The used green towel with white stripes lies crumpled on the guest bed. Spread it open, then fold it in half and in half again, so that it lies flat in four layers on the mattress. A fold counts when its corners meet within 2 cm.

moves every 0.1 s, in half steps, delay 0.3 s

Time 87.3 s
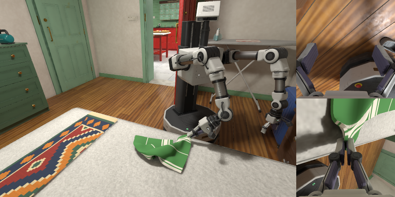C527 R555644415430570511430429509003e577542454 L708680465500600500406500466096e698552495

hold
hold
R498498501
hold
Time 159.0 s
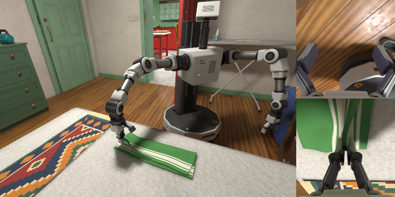C527 R460643407503600508450508414003e489558468 L708680466500600500406500466096e698553495

R495496504
R490488503
R480488503
R478494501
R486500501
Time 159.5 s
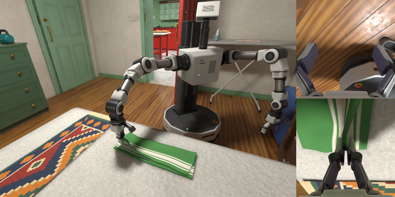C527 R460643407503600508450509414003e489558468 L708680466500600500406500466096e698553495

R494504502
hold
hold
R500500503
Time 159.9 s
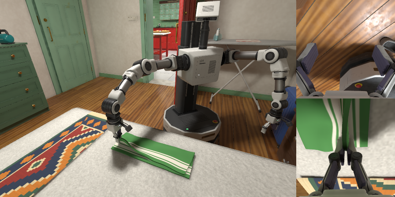C527 R456642407504600508450509414003e490560468 L708679465500600500406500466096e698553495

hold
hold
hold
R493498490500502500532
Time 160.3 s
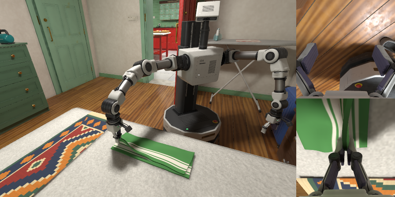C527 R456643407504600508450509414003e490561468 L708679466500600500406500466096e698553495

R485496476498502501540
R482492469488500507540
R485486469478498511525
R491482482480500510500
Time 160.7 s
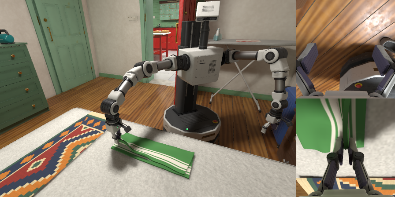C527 R454642406504600508449509414016e491562467 L708679466500600500406500466096e698553495

R498490494489500506500
hold
hold
R502496503
